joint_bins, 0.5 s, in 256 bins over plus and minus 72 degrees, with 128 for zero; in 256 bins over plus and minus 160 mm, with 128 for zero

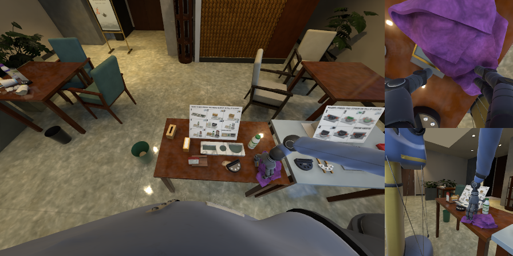R joints 52 69 -96 107 -51 -25 -80, 508 -479 788, 4 0 -100, -94 -35 -4, 97, tips 0 -50 178, 15 68 178, -15 73 178. Torso joints 935. Base. Camera 128 -2 1742, 60 5 -80, 8 -100 0

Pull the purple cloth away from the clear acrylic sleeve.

131 131 132 134 118 128 147 160 128 130 129 128 128 128 128 128 128 128 128 128 128
